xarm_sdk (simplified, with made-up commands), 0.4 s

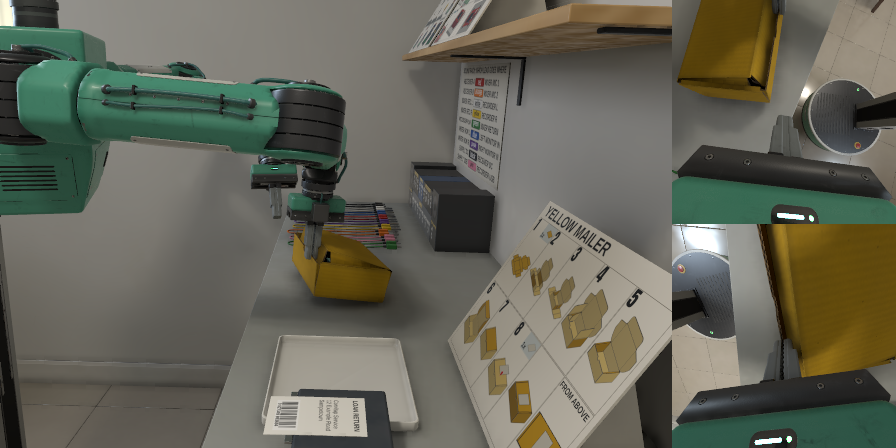R 542 -49 99, -8 0 -100, 100 0 -8, 2. L 509 177 131, -1 -57 -82, -100 3 0, 0. Base. Camera 278 -1143 457, 27 93 -25, 96 -27 3
right.set_servo_cartesian([542.2, -48.6, 98.6, -175.2, -0.1, 89.8])
right.set_gripper_position(17)
left.set_servo_cartesian([509.3, 177.2, 130.5, -179.8, -34.6, -91.8])
left.set_gripper_position(0)
base.move(0.0, 0.0, 0.0)

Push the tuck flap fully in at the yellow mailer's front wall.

right.set_servo_cartesian([579.9, -48.4, 137.3, -158.1, -0.6, 89.2])
right.set_gripper_position(0)
left.set_servo_cartesian([510.0, 180.2, 130.1, -179.9, -34.5, -91.8])
base.move(-0.1, -0.1, 0.0)
